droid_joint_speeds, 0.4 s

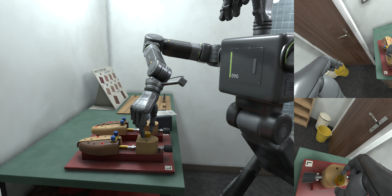R joints 104 25 -115 103 62 -44 61, 495 -6 104, 0 0 -100, 83 56 0, 21, tips 15 22 124, 15 72 126, 7 44 74, -10 40 66, -22 40 59. L joints 135 55 -80 117 98 -105 67, 358 225 445, 0 0 -100, -100 -10 0, 96, tips 15 12 123, 21 -106 124, 4 -106 125, -13 -107 122, -28 -104 102. Torso joints 298. Base. Camera 736 569 361, -38 -90 -22, -92 39 0

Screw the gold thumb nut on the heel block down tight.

[0.00, -0.01, 0.01, 0.01, -0.03, -0.05, 0.08, 0.85, 0.001, 0.011, 0.000, 0.000, -0.017, -0.002, 0.000, 0.000, 0.000, 0.000, 0.000, 0.000, 0.000, 0.000, 0.000, 0.00, 0.00, 0.00, 0.00, 0.00, 0.00, 0.00, 0.00, 0.000, 0.000, 0.000, 0.000, 0.000, 0.000, 0.000, 0.000, 0.000, 0.000, 0.000, 0.000, 0.000, 0.000, 0.000, 0.000, 0.000, 0.000, 0.000]
